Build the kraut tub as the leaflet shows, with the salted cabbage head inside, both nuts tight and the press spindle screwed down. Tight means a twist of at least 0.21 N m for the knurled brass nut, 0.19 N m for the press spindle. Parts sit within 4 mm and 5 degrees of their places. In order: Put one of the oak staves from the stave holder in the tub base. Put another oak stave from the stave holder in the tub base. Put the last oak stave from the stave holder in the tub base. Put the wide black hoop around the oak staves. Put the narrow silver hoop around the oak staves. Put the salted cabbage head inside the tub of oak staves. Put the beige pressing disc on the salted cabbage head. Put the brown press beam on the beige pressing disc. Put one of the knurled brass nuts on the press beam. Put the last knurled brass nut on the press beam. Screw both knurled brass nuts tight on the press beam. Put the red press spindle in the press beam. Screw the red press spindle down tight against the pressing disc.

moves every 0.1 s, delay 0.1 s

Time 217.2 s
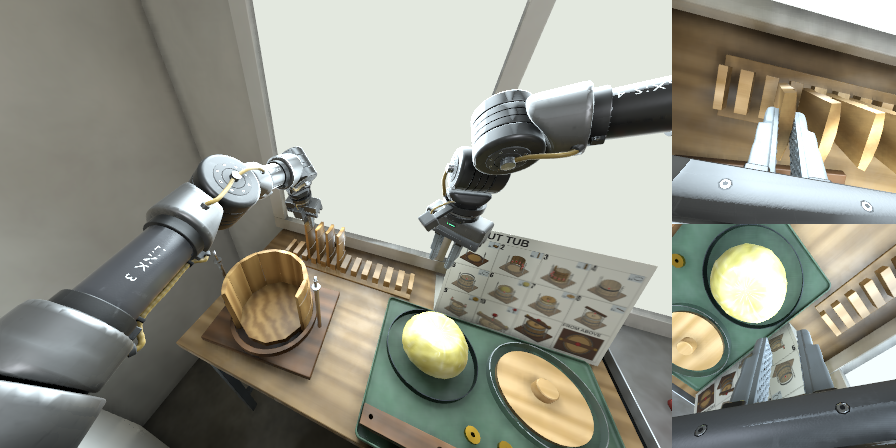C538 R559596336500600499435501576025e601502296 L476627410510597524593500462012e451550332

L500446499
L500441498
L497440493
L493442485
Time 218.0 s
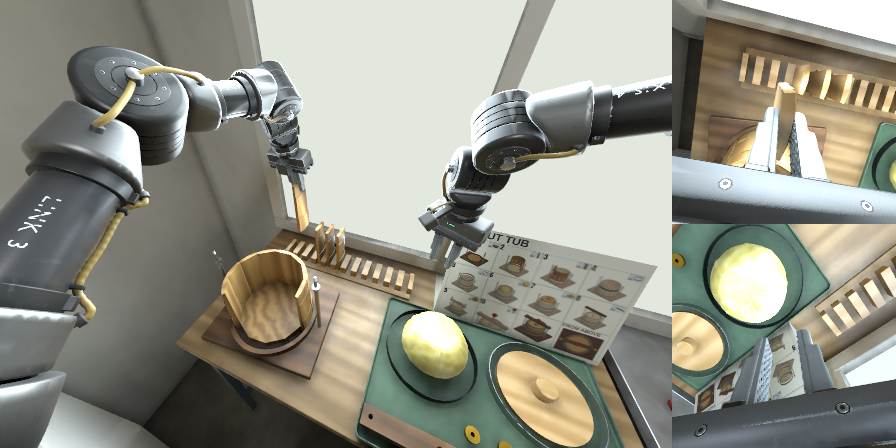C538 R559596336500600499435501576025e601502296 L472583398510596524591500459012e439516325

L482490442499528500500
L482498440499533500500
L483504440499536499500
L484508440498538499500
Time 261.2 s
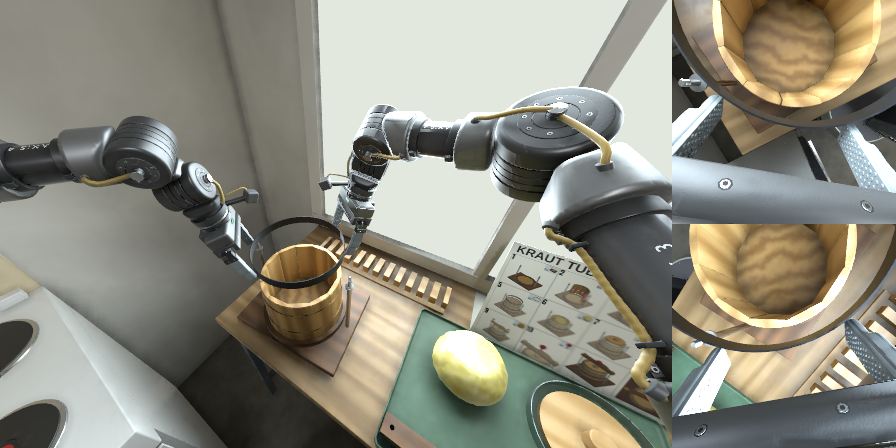C538 R504601361472595490470501595108e562525316 L449602343528596510531501405108e375531307

hold
hold
hold
R488504496 L512501502
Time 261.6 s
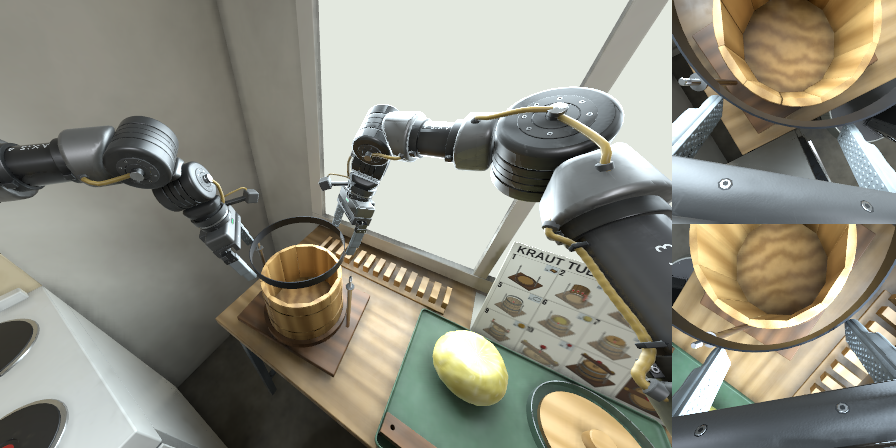C538 R504601361472595490470501595108e563525316 L449602343528595510531501405108e376531308

R488510496 L510507502
R487520496 L509518502
R487528496 L509527502
R487533496 L509531502
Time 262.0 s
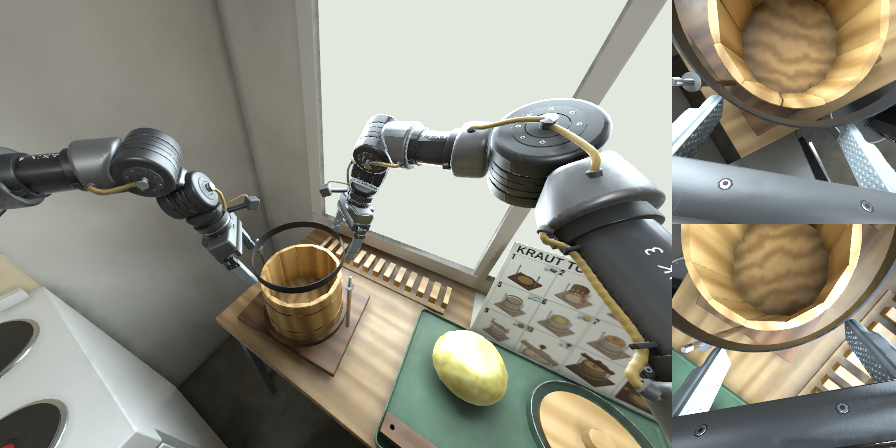C538 R504607361471595490470501595108e563527317 L449608343528595511531501405108e375534308

R488532496 L509530502
R488524496 L509522501
R488515496 L510513501
L510505501
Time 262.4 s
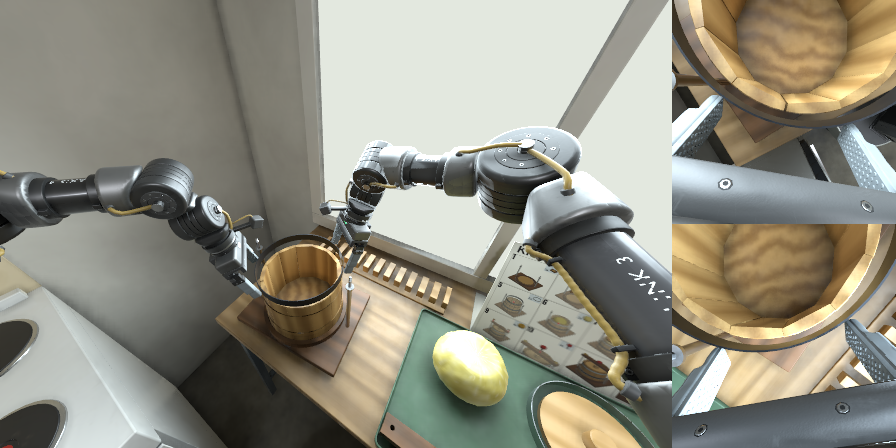C538 R503619361471595490470501595108e563535319 L448619343528595510531501405108e375542309

R489501496
hold
hold
R490500495501499505500 L512497501502501497500
R491502495502499506500 L513497500503501498500
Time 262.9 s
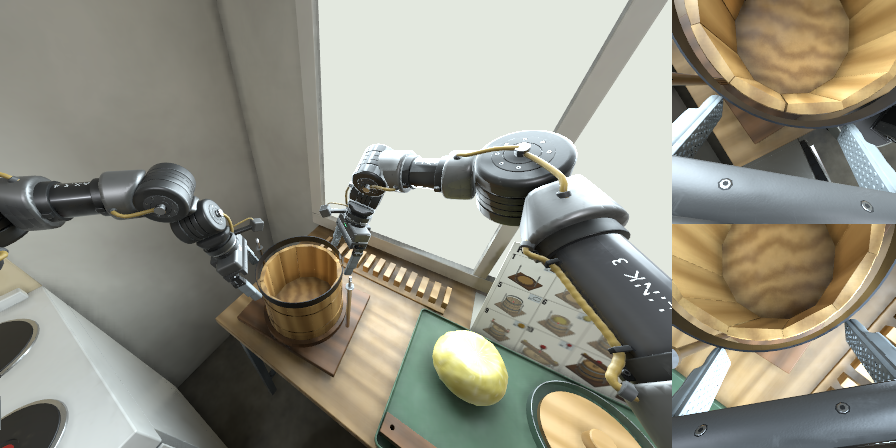C538 R503620361471595490470501595108e563537320 L448621343528595511532501405108e375543310

R492506494504499506500 L513502500505501499500
R491510494505499506500 L512507500506501498500
R489511494504499505500 L511510500504501497500
R488511495 L509511501502501497500
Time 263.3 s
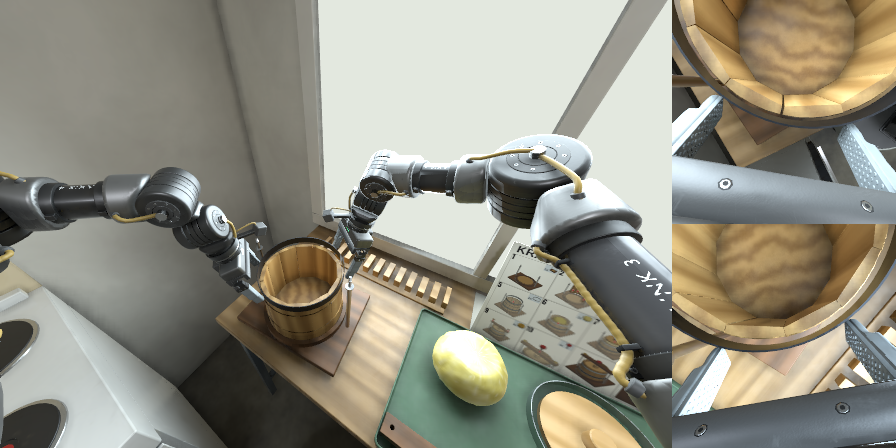C538 R504623360468595495470495595108e569538320 L449622342526595516532507405108e375543311

R488510496 L509509502
R489509496 L510507502
R489507496 L511505502
R489507496 L511504502
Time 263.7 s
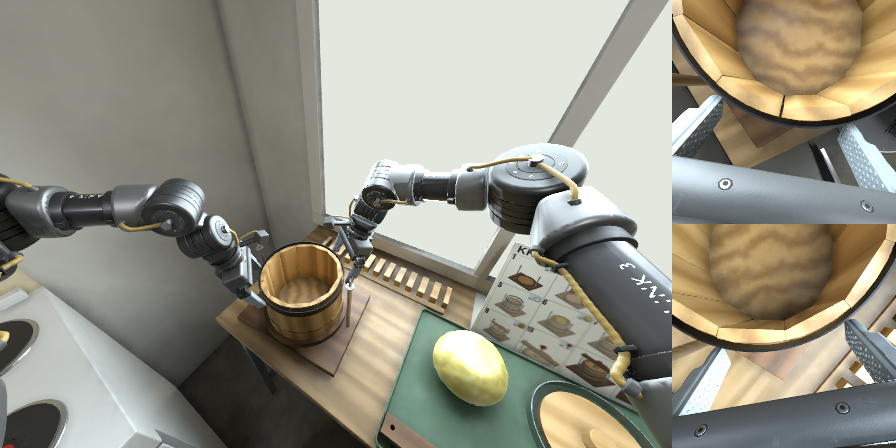C538 R504628360468595497470493595108e570541320 L449627342525595517532508405108e376546311

R490505497499499505500 L511501503e503500502
R490504498499499506500 L511499504500501498500
R490503499498499506500 L511497505499501499500
R489503499497499506500 L511497504499501499500
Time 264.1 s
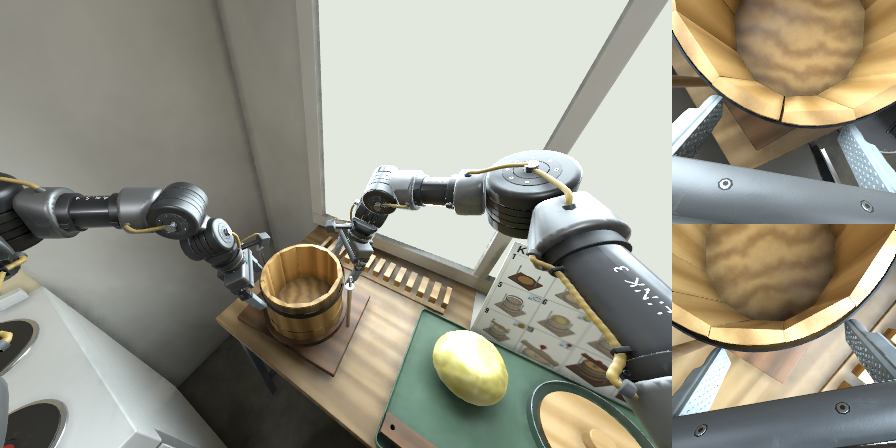C538 R505630360467594496470493595107e571544321 L450629343524596516531508405108e378546313

R488504498497499506500 L510497503498501498500
R487503497497499506500 L509498503498501498500
R487502497497499505500 L508499503498501498500
R487502496497499504500 L509500503498501497500
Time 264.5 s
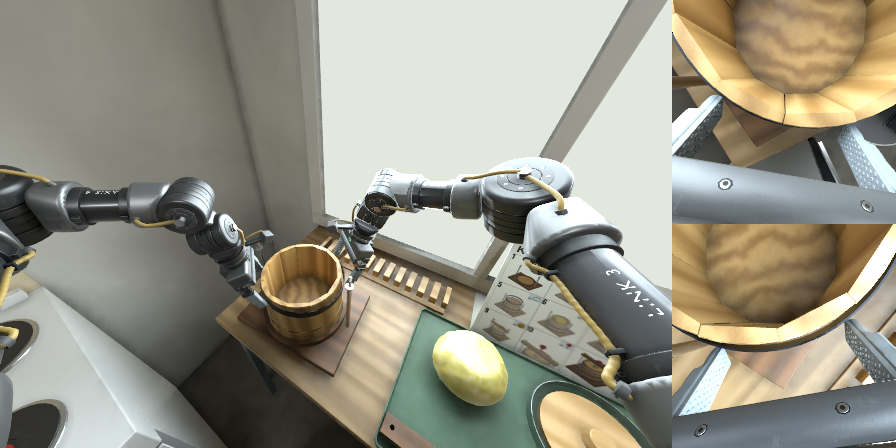C538 R504632361464593493469495595107e570546321 L449629343521597512532505405108e380545314

R488503496497499504500 L509500502498501496500
R487502496497499503500 L509501502498501496500
R487501496497499503500 L508501502498501496500
R487500495497499503500 L508501501499501495500
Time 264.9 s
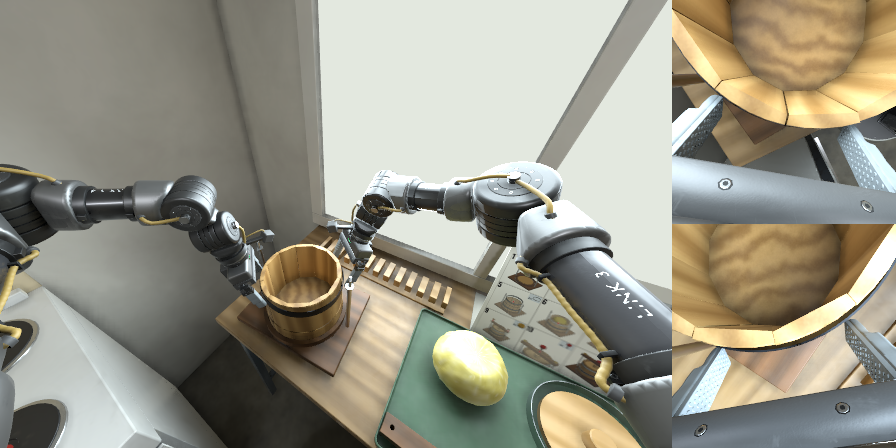C538 R504634361463592489469499595107e567548322 L449630343521597508532501405108e381545315

R488500494497499502500 L509501501499501494500
R489500494 L510501500499501495500
R489500494498500502500 L510501501500501495500
R490501494 L511501501
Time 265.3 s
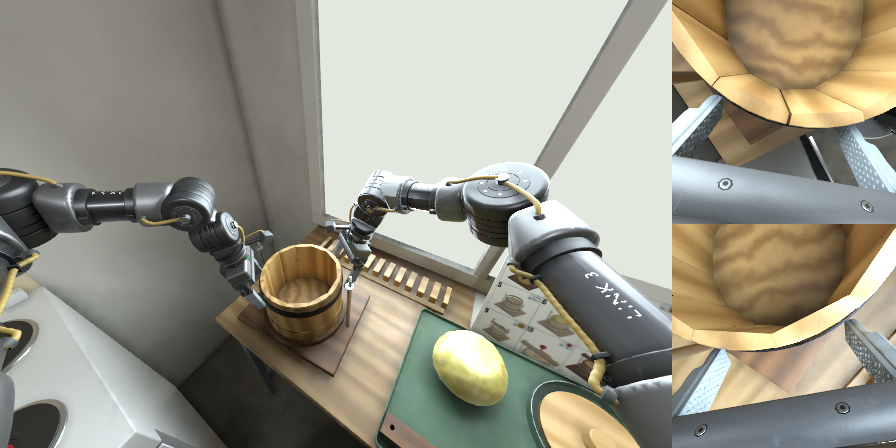C538 R503635361465593486469503595107e565548322 L449631343522597505532498405108e380546314

R490499495500499502500 L511501501502501494500
R490497496502499501500 L511501502504501494500
R489496496503499501500 L510502502505501494500
R489496497503500501500 L510502503505501494500
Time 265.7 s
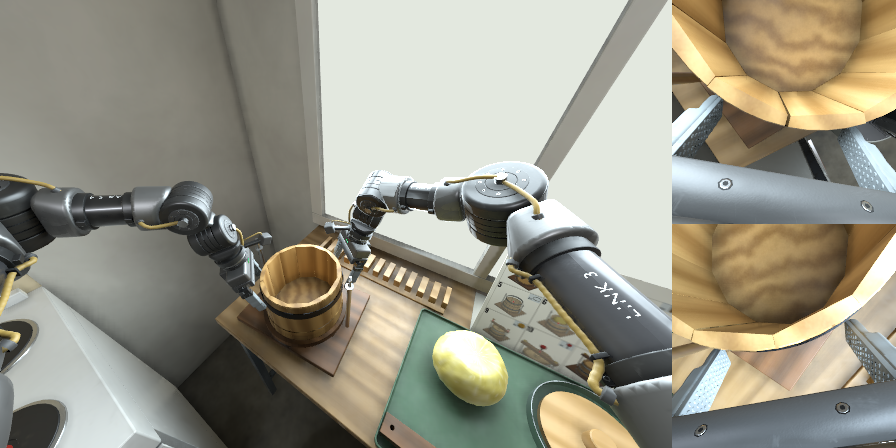C538 R504635360467594487469503595108e564548321 L449632342525597506532498405108e378548313

R490497497502500502500
L511498503502501495500
R490498496500499503500
R489498496
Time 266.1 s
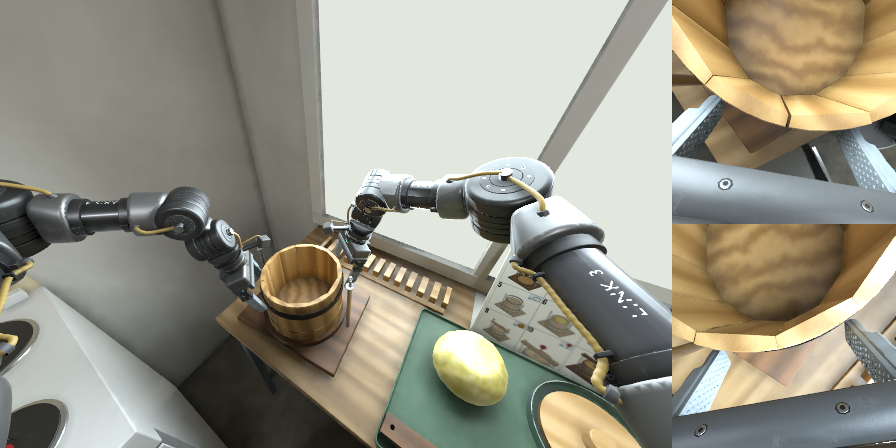C538 R504634361469595490470500595107e564546321 L449634343527596510532501405108e377550312

hold
hold
R488504496 L511502502
R488510496 L512508503
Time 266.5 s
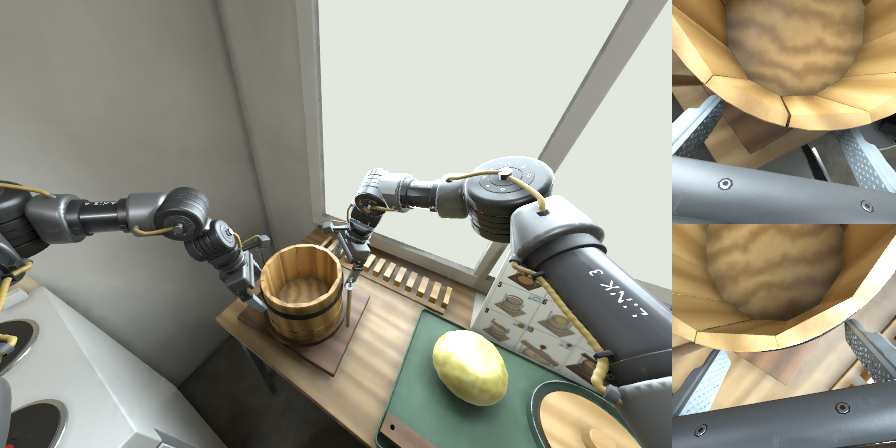C538 R504634361470595490469500595107e564546321 L449634343528596510532501405108e376550312

R487515496 L512513503
R487518496 L512515503
R487520495 L512517503
R487520495 L512517502
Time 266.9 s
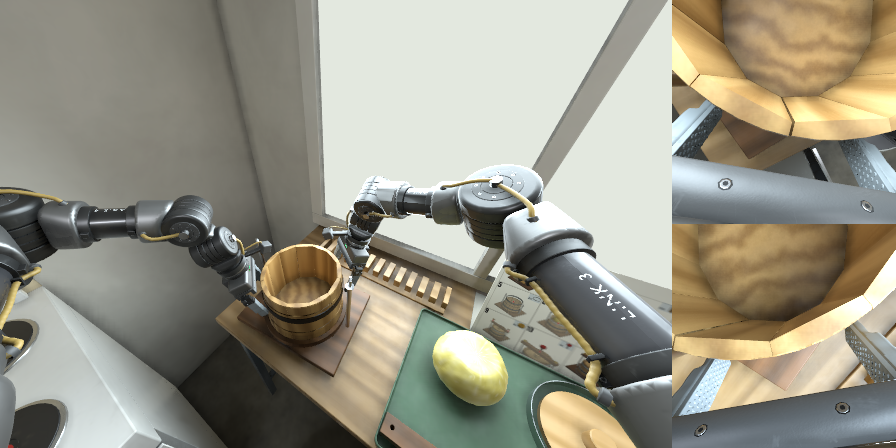C538 R504640361470595490469500595107e563550322 L449640343527596510532501405108e377553313

R487519495 L512517502
R487518495 L512516502
R487515495 L511513503
R487510495 L512508503
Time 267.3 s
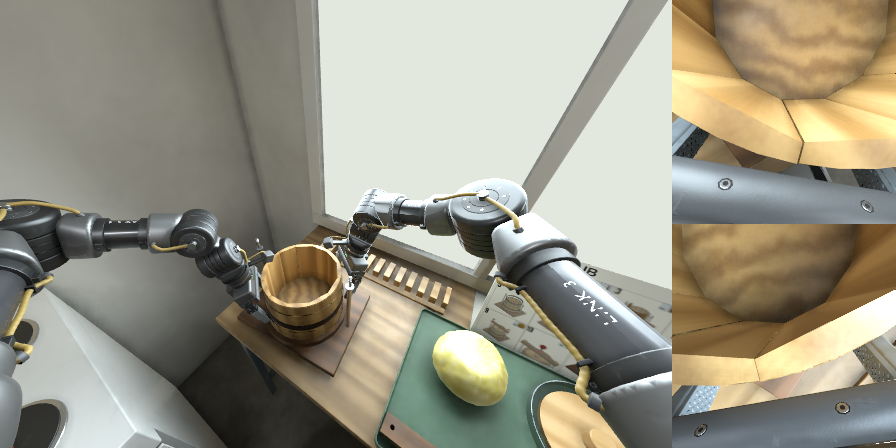C538 R504648361470595490469500595107e562556322 L449648343527596510532501405108e378559314

L512502503
R487501495
hold
hold
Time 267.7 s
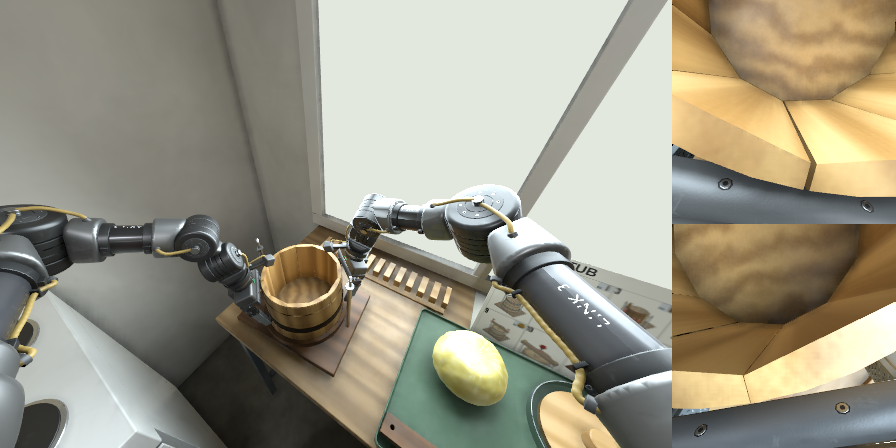C538 R504651361470595491469500595108e561558322 L449651343527596510532501405108e378561314

hold
R496501498 L502497499
R504501501 L494495497
R507495501 L493488497500501497500
R508486501 L496478497e492485494
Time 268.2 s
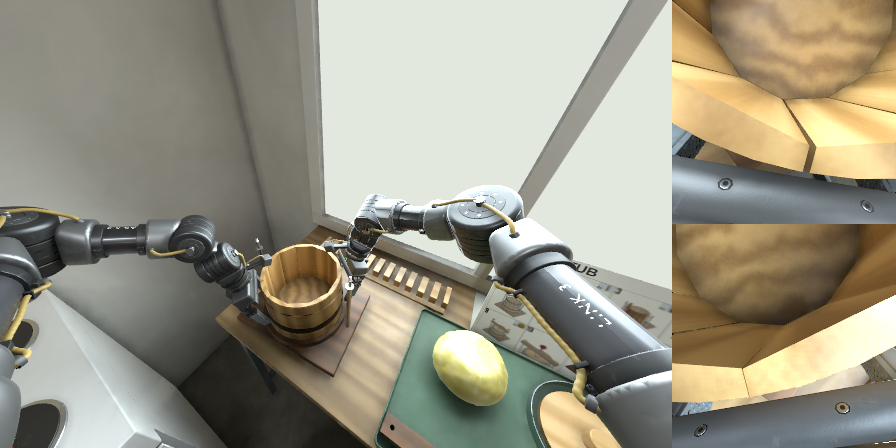C538 R504651361468594490468500595106e562558322 L448650342529595511531501405106e375560311

R512479500500501500500 L500463499e495475496
R519476497 L503452499
R530473496500502499500 L509446501500501500500
R538473494500502498500 L517446502
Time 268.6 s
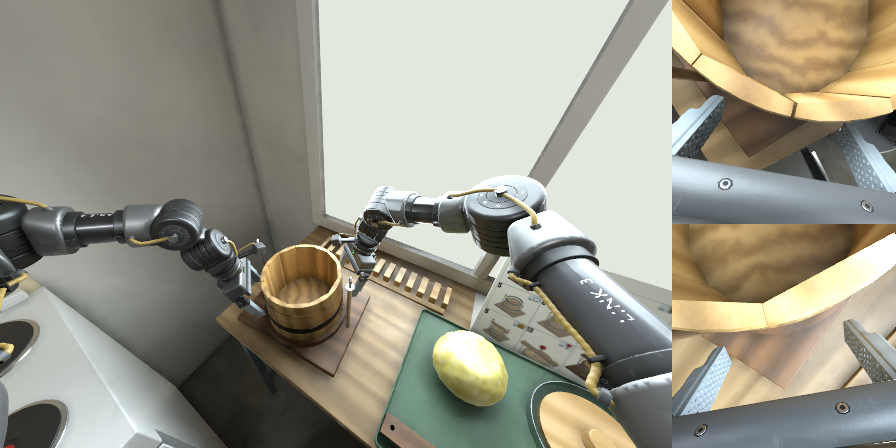C538 R510644361468594490469499595106e569552322 L447636342531595510531500405106e373552309

R543473494500502498500 L528449504499502502500
R544473494500502498500 L537455505499503502500e532466518
R545473495500503498500 L543462507499503502500
R544472495500503498500 L547467507499503502500
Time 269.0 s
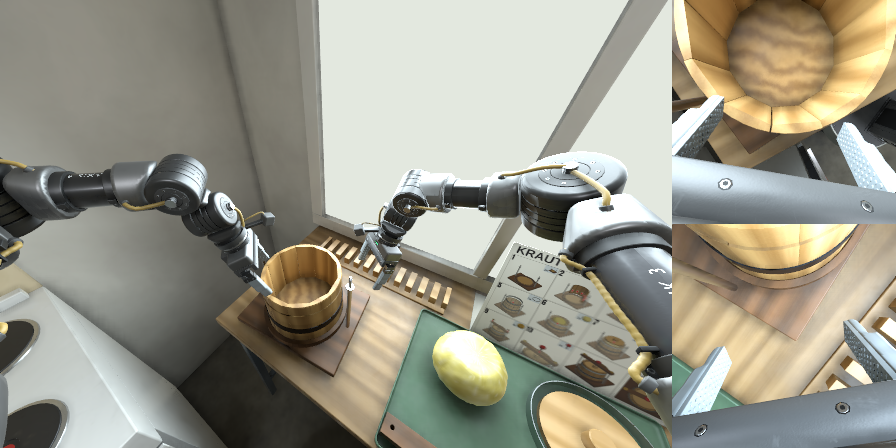C538 R527632359470595492472499596106e586542319 L458614343530595509528500404106e381539314

R543472495500502498500 L551473507499503502500
R544473495500502498500 L554480507500503502500
R545473494500502498500 L556489508500503502500
R545473494500502498500 L557496509500503502500
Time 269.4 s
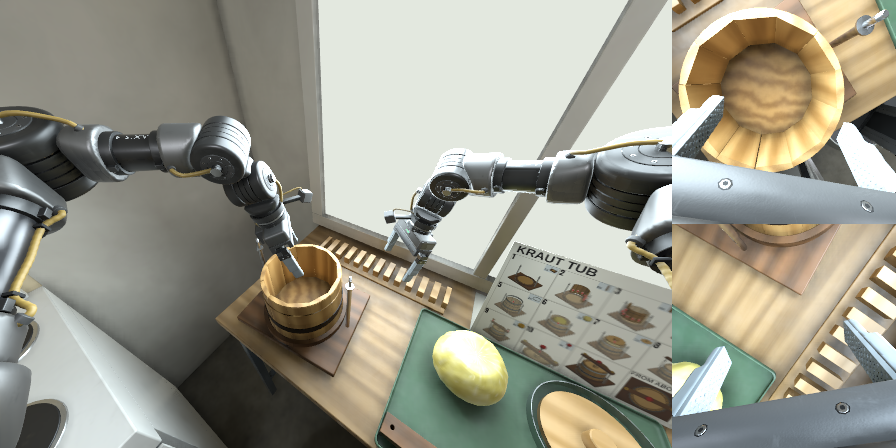C538 R545620357472596494476499597106e600532312 L479602347527596507524500403106e402529323

R544473494500502497500 L557504509500503502500e560495512
R542474495500503497500 L555509508500503502500
R537476495 L549512508500503501500
R530481496500502498500 L541513507500502501500
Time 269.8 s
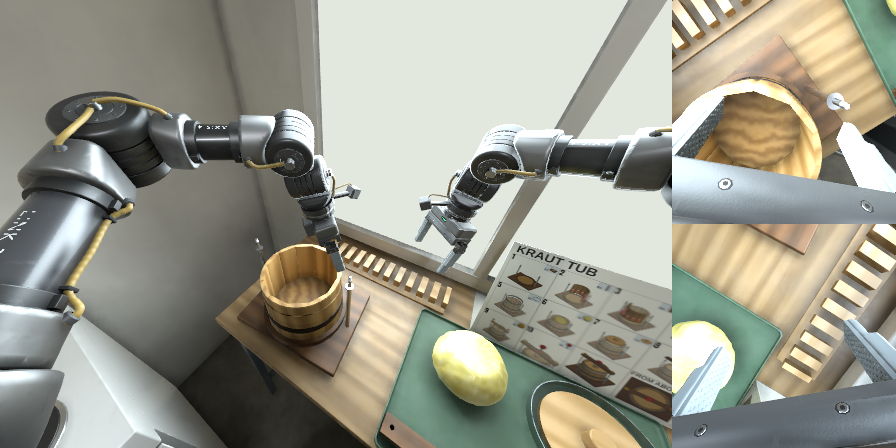C538 R564608354475597496480499598106e611524304 L503603350524597504520500402106e428527329

R520486497 L530510505
R512492498 L518507503501501500500
R505496499 L507503502
hold
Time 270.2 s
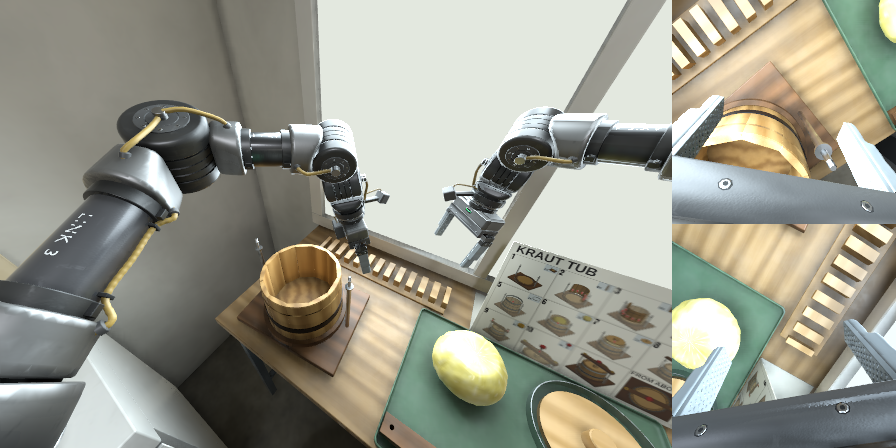C538 R574602353477597496482499598106e615520299 L517607352523597504517500402106e443529330

L499500500
hold
hold
B500500495
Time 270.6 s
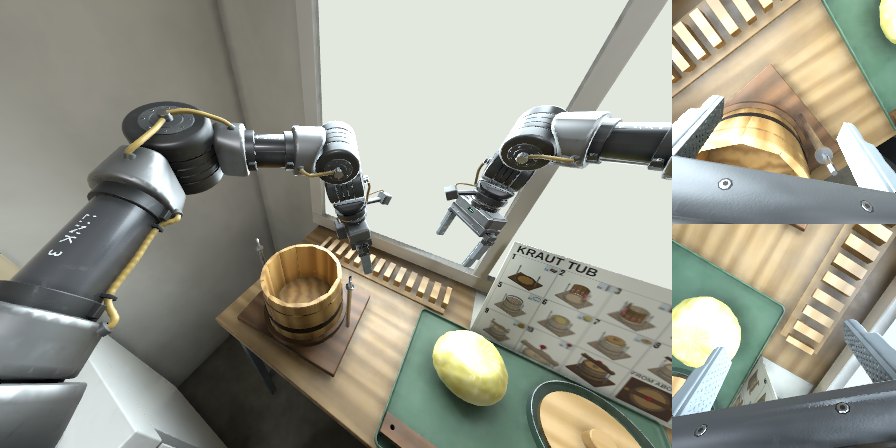C538 R574602353477597496482500598106e616520299 L517608353523597504517500401106e444530330

B500500485
B500500473
R502500499 B500500463
R503500499 L503499499 B500500453
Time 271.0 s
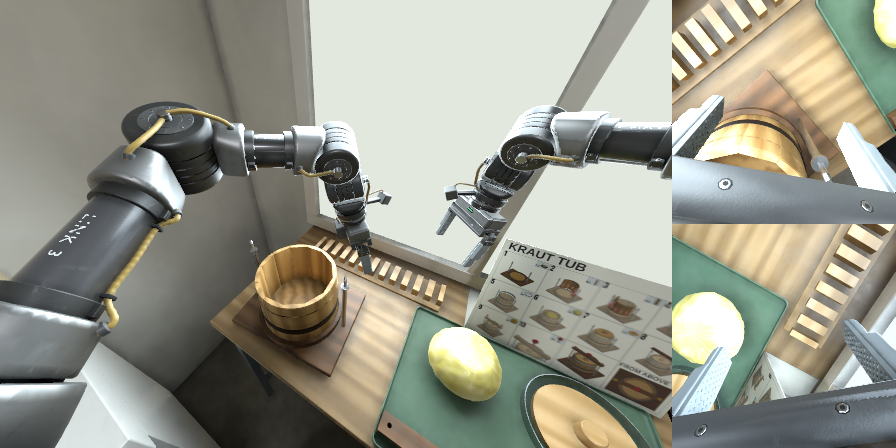C538 R574602353477597496481500598106e616520299 L518608353523597504517500401106e445530329

B500500444
R501500499 B500500437
B500500431
R501499499 L501500499 B500500425
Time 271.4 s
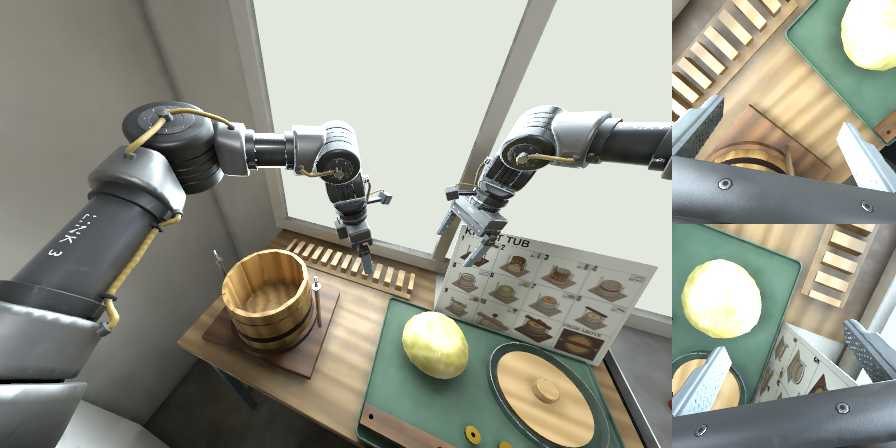C538 R575602353477597496482500598106e616520299 L518608352523597504517500401106e444530329

R501499499500501500500 L501500499500501500500 B500500421
B500500419
B500500419
B500500420
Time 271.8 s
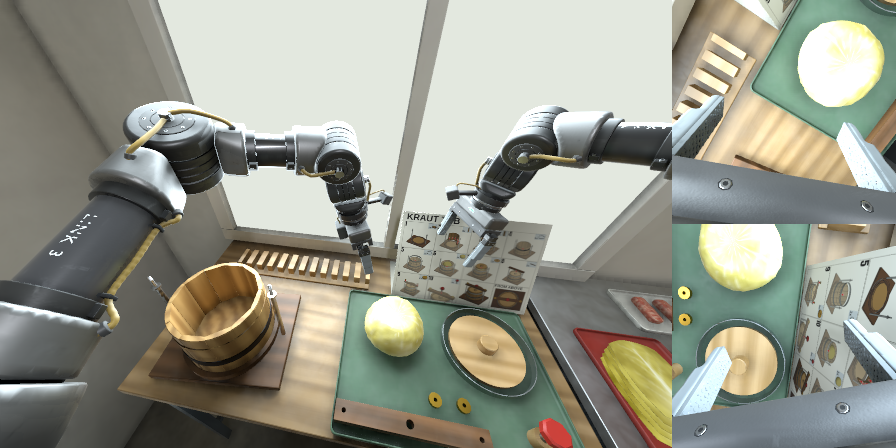C538 R575602352477597496482500598106e616520298 L518608352523597504516500401106e444530329

B500500421
B500500426
B500500431
B500500438
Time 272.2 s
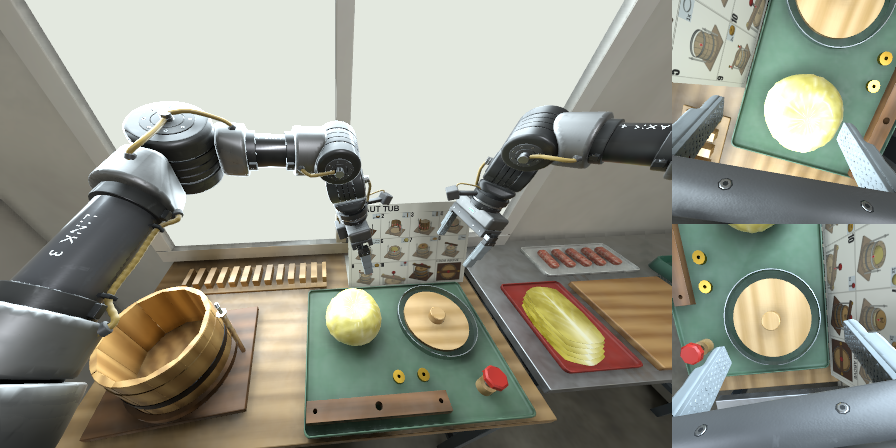C538 R575602353477597496482500598106e616520298 L518608352523597504516500401106e444530329

B500500446
R498500500 L498500500 B500500454
B500500463
B500500475
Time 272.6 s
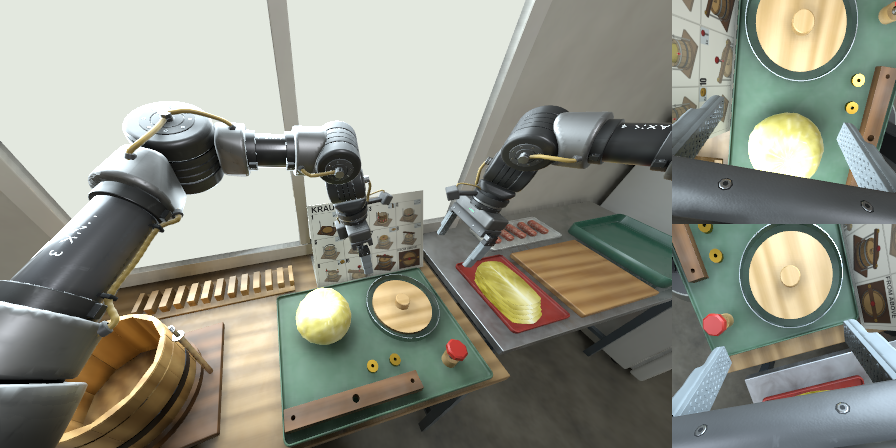C538 R575602353477597496482500598106e616520299 L518608352523597504516500401106e444530330

R498499501 L498500500500499500500 B500500486
R497499501500499500500
hold
hold
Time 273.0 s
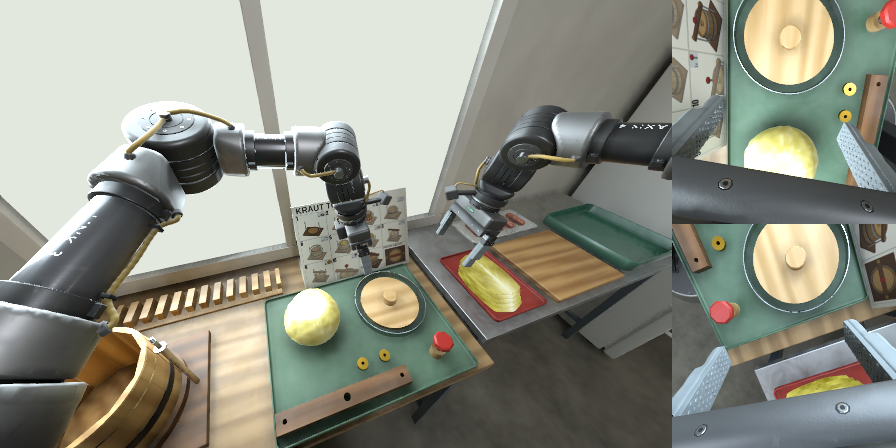C538 R574602353477597496482500598106e615520299 L517608352523597504517500401106e444530330

hold
hold
R500506501 L500505499
R499513502 L499512499
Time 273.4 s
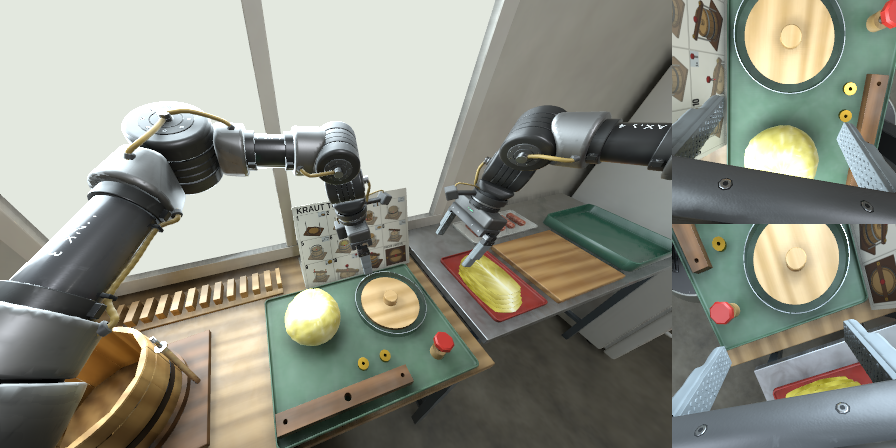C538 R574602353477597496482500598106e616520299 L517608352523597504517500401106e444530330

R499526504 L499523500
R500537507500500499500 L499532501500500501500
R501549508 L499542501
R501554510500500499500 L499548501500499501500
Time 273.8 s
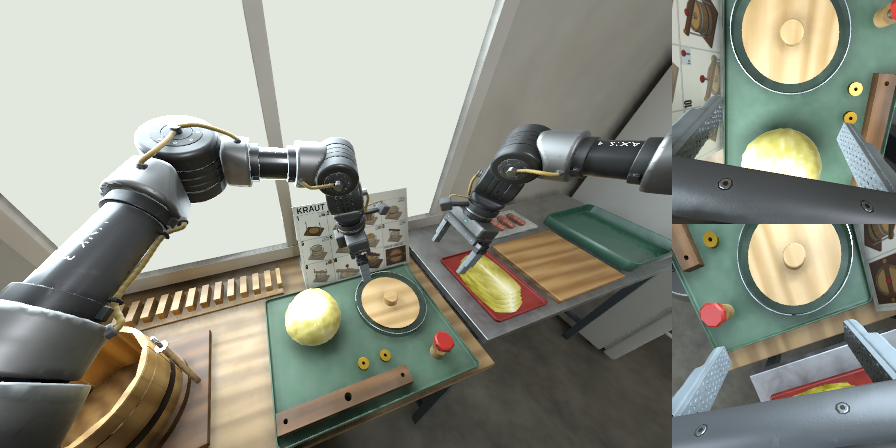C538 R574612355477597496482500598106e615526302 L517617352522597504517500401106e445535331

R501556510 L498552500
R501555510501500499500 L499551499500500501500
R500554509501500498500 L499551499500500501500
R501553509 L499549499
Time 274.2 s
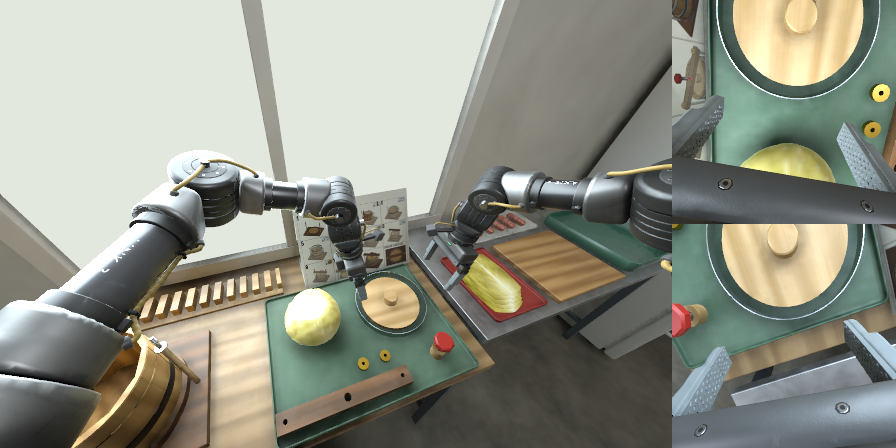C538 R574636359478598495481501598106e612541308 L517638352521598504518500402106e447550333

R500550509 L499544499
R500543508501500499500 L499537499500499501500
R500531505 L499526499
R501518503 L499515499
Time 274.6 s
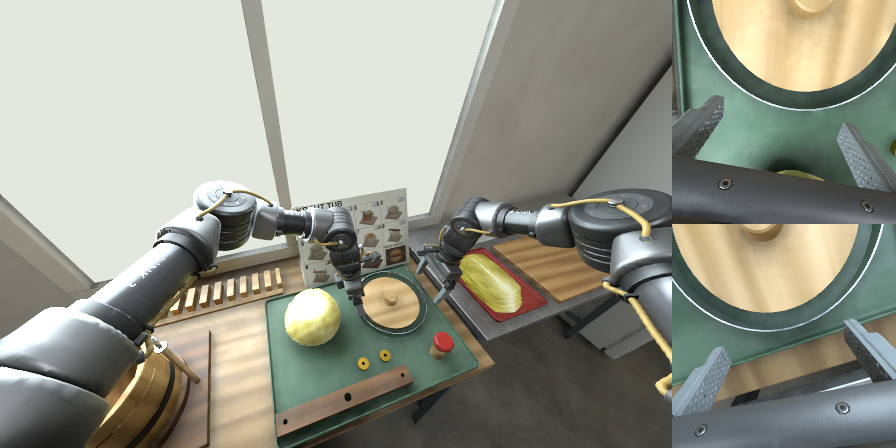C538 R575657362480598495481501598106e605556313 L516657352520598503518500402106e450563332

R501508501 L500506500
hold
hold
hold
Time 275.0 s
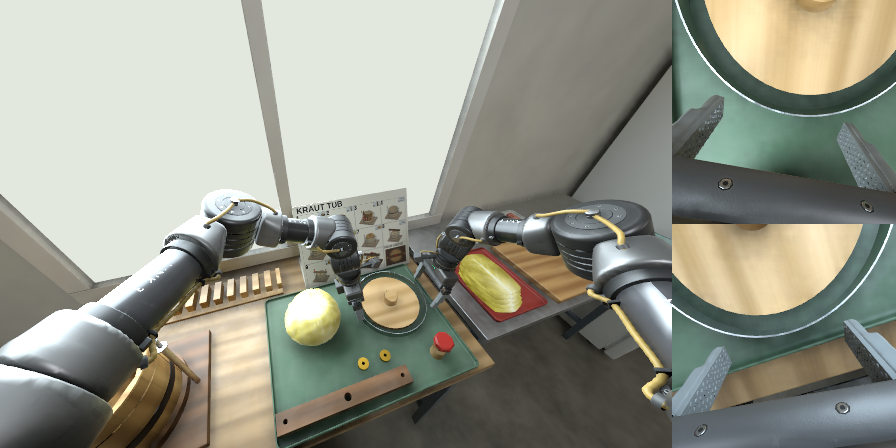C538 R575662363480598496481500598106e603560314 L516661352520598504519500402106e451566332

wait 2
R499504499 L499504499
R499509499 L499509498
R499512499 L499512498
R499511499 L500511499
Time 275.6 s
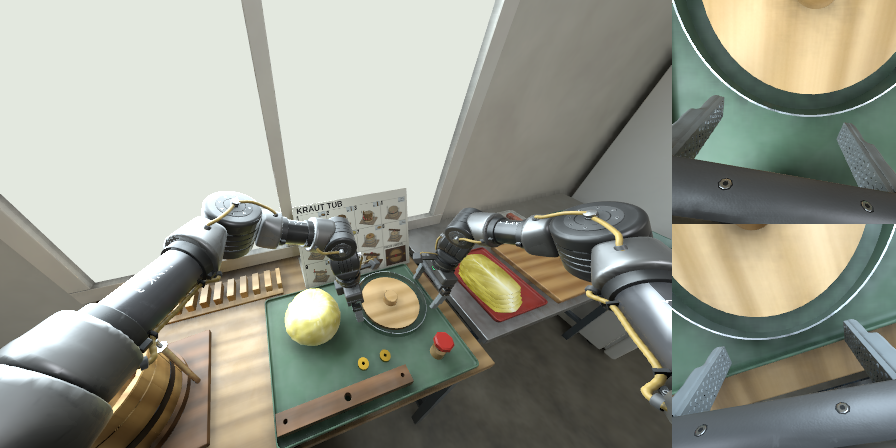C538 R575664363481598496481500598106e603561314 L516663352519598504519500402106e451567332

R498506498 L502507500
R496502499 L504503500
R496502499 L504502500
R498505499 L502505500
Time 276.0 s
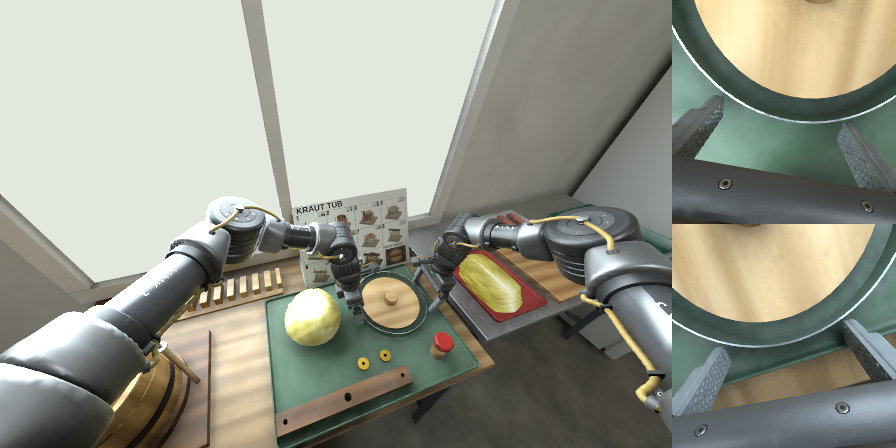C538 R574667362481598496481500598106e602563314 L517667352519598504519500402106e452569331

R498504500500501500500 L502504500
R496502499 L504502500
R491500499 L508501501
R487499498 L512500501
